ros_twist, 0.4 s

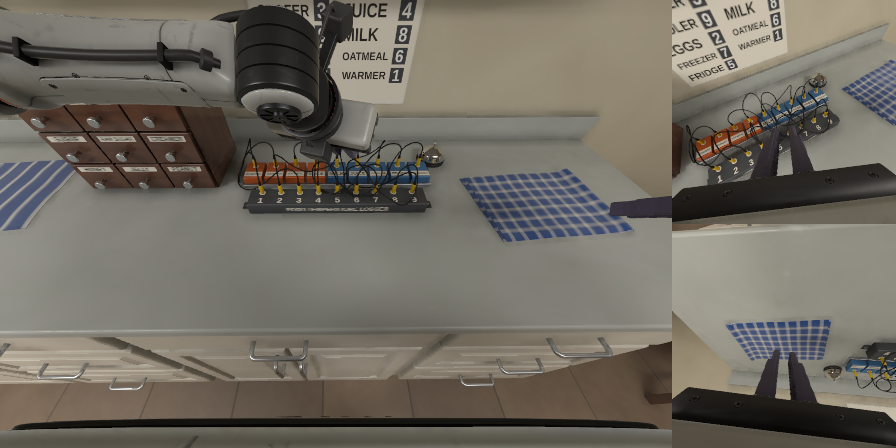R 427 -504 154, 64 -10 -76, 16 99 0, 17. L 533 -18 205, 67 -24 -70, -34 -94 0, 17. Base. Head 0 50. Camera 147 0 451, 64 0 -77, 0 -100 0

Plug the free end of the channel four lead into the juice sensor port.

right_twist: {linear: {x: 0.000, y: 0.000, z: 0.000}, angular: {x: 0.00, y: 0.00, z: 0.00}}
right_gripper: {position: 0.017}
left_twist: {linear: {x: 0.000, y: -0.001, z: -0.014}, angular: {x: 0.00, y: 0.00, z: 0.00}}
left_gripper: {position: 0.017}
cmd_vel: {linear: {x: 0.000, y: 0.000}, angular: {z: 0.000}}
head: {pan: 0.00, tilt: 0.00}
